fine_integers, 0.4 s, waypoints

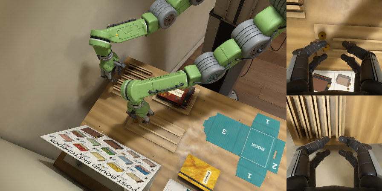R 499 -299 122, 0 0 -100, 98 21 0, 20, tips 19 -18 146, 18 18 147, -18 18 146, -18 -18 146. L 563 -72 64, 0 1 -100, -24 97 1, 33, tips 18 25 147, 18 -25 146, -18 -25 147, -18 25 147. Base. Camera 779 252 1014, -28 -36 -89, -66 75 -9
49933,-29879,12190,19696,24472,81,1950,1856,-1763,14632,1842,1787,14681,-1842,1806,14621,-1842,-1778,14646,56299,-7168,6407,3844,-31144,-90,3332,1843,2477,14674,1842,-2455,14608,-1842,-2473,14650,-1842,2473,14652,0,0,0

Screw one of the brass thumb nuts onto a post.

49926,-29865,12196,19699,24474,80,1949,1857,-1773,14631,1842,1776,14685,-1842,1877,14582,-1842,-1809,14656,60053,-8689,3465,7076,-30630,-7,3368,1843,2477,14679,1842,-2487,14616,-1842,-2457,14630,-1842,2454,14631,6,-3,1
